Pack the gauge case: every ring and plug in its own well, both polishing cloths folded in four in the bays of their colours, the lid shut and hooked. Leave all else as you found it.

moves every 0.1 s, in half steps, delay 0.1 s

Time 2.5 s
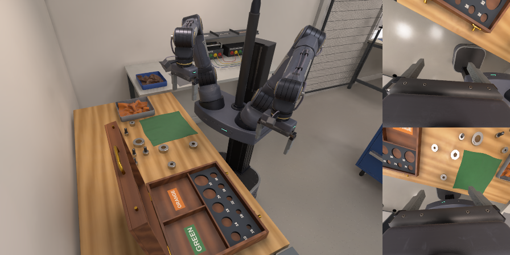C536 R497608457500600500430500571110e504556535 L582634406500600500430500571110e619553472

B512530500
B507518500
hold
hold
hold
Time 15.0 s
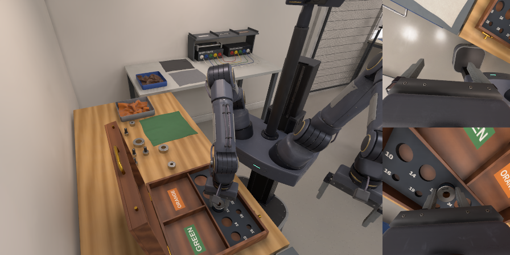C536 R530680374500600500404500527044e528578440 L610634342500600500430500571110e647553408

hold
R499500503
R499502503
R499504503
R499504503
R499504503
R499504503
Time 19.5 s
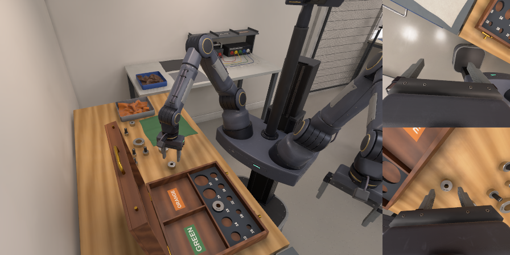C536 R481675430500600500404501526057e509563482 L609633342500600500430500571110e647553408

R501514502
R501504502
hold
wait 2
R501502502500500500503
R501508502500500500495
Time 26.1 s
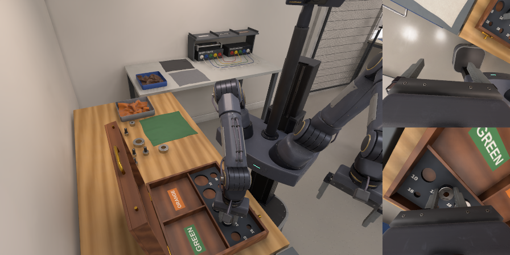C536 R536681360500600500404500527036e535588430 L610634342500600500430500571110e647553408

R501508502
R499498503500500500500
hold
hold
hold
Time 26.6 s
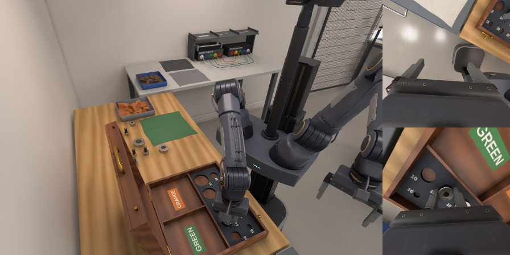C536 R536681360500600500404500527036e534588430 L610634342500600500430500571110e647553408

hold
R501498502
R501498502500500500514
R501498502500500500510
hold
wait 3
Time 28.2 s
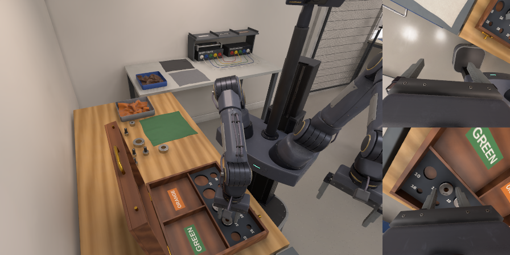C536 R536673360500600500404500527046e534583434 L610634342500600500430500571110e647553408

R458458564
R447480578
R445494582501500502507
R447500581
R443500583
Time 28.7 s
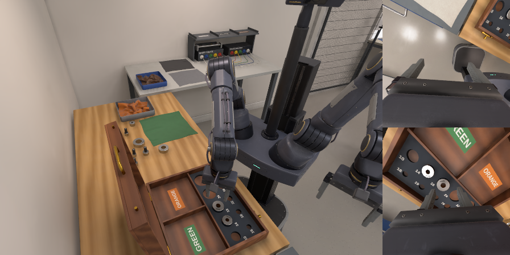C536 R525665376500600500404500527053e528572447 L610633342500600500430500571110e647553408

R445498582
R446496583502500499504
R448496582
R448496582
R449496581
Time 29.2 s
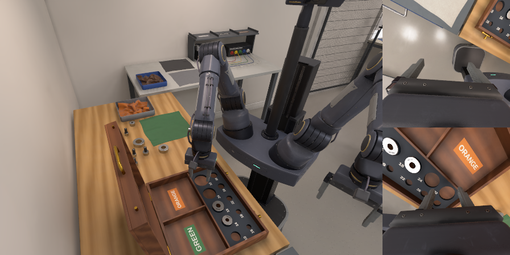C536 R509665401500600501404500527057e519563467 L610634342500600500430500571110e647553408

R449496584500500500505
R446498583
R443500583
R447500581
R448498579500500500504
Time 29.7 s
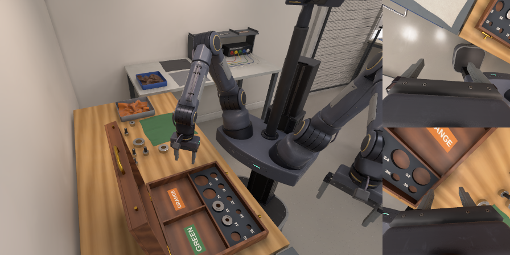C536 R495665421500600500404500527062e516560480 L610633342500600500430500571110e647553408

R448496579
R448496579
R448500579
R447504585500502500505
R448510582
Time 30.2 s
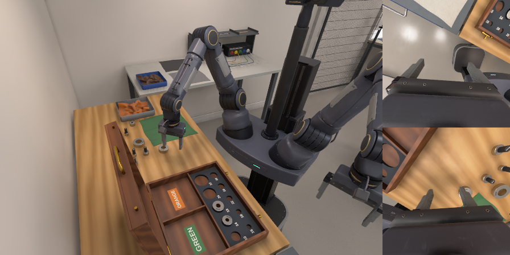C536 R480665443500600500404500526066e515558494 L610633342500600500430500571110e647553408

R452518575
R468538551
R483552525
R494546509
R500532504
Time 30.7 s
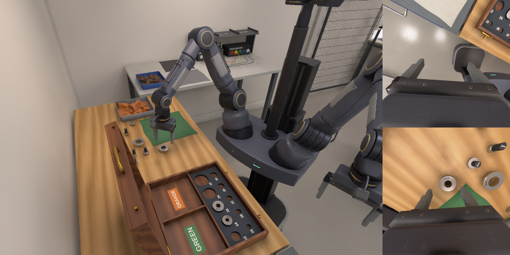C536 R470674459500600500404500527071e510561497 L609633342500600500430500571110e647553408

R504514502
hold
hold
hold
R497504499500498500503
R493508497500498500495
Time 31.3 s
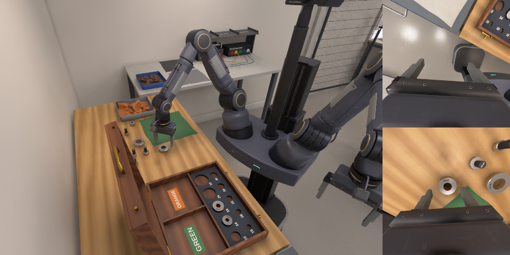C536 R470677459500600500404500527071e509562496 L609633342500600500430500571110e647553408

R492516495
R494520494500500500494
R497522495
R498520497
R500516500
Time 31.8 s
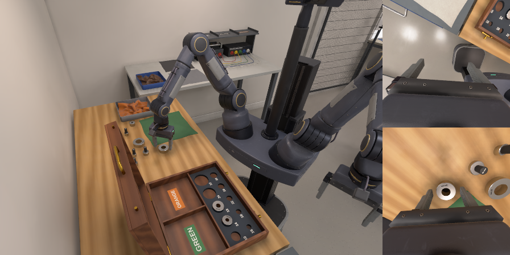C536 R468683458500600500404500526065e505565492 L609633342500600500430500571110e647553408

R499510503
hold
hold
R503498501500500500475
hold
hold
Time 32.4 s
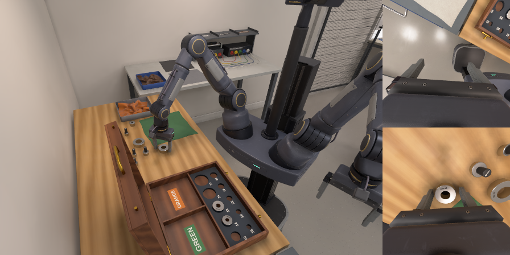C536 R468685458500600500404500526065e504566492 L609633342500600500430500571110e647553408

hold
hold
hold
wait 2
R498484501
R498466501
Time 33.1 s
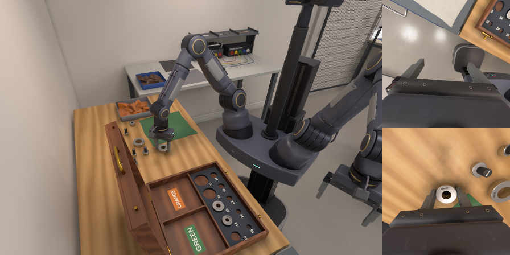C536 R468685458500600500404500526051e504565492 L609633342500600500430500571110e647553408

R502442499
R508426495
R524426474
R540442451
R553464434
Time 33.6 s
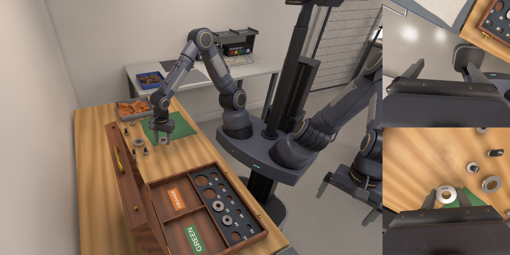C536 R471668454500600500404500527051e513559497 L610633343500600500430500571110e647553408

R560486427
R566498424
R567502425
R567500425
R567496425
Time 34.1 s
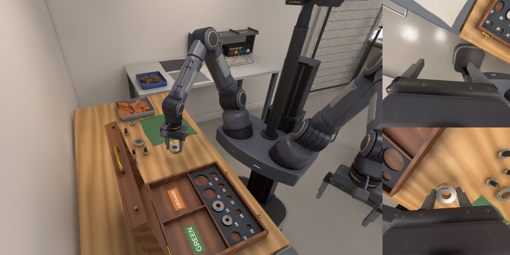C536 R488666433500600501404500527051e516559486 L609633342500600500430500571110e647553408

R567496425
R567496423
R566496421
R563496423
R564498425
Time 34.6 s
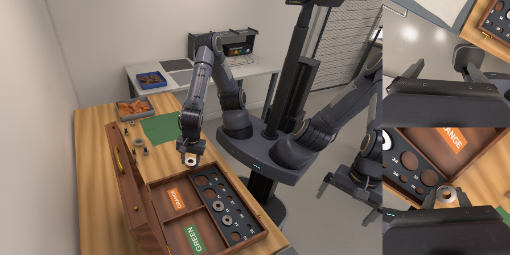C536 R504666413500600501404500526051e518560474 L610633342500600500430500571110e647553408

R564498422
R560508427498500501500
R556522435
R537540458
R514552482
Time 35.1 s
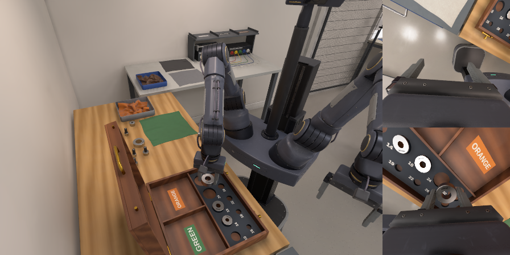C536 R521668392500600501404500527051e524566457 L610634342500600500430500571110e647553408

R502546496
R501530502
R500512504
hold
hold
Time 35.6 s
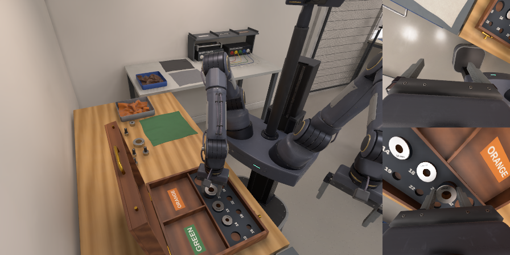C536 R523679390500600500404500527051e524570450 L610634342500600500430500571110e647553408

hold
hold
R497496502
R495496503
R492496503
R494496501
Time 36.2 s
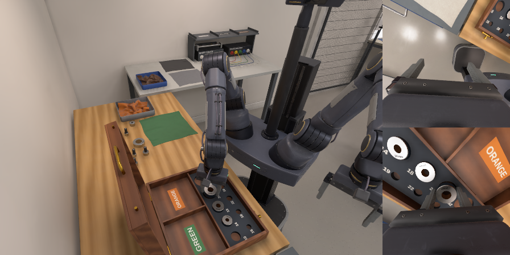C536 R522679390500600500404500526051e524571451 L610634342500600500430500571110e647553408

R497496502
hold
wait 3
R502500503
R503504505
R503504505
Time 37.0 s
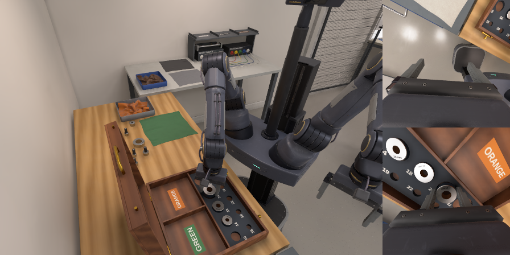C536 R522679390500600500404500527051e524571451 L610634342500600500430500571110e647553408

R502504503
R499506503
R499506503
R499506503
R501506502
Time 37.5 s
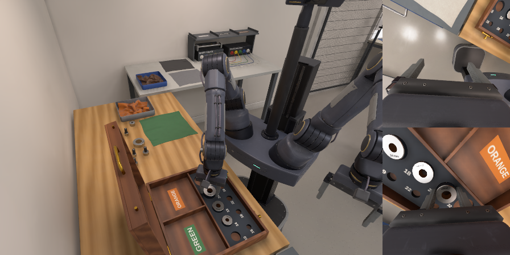C536 R522681390500600500404500526051e524571450 L610634342500600500430500571110e647553408

R501506502
R499498503
hold
hold
R501498502
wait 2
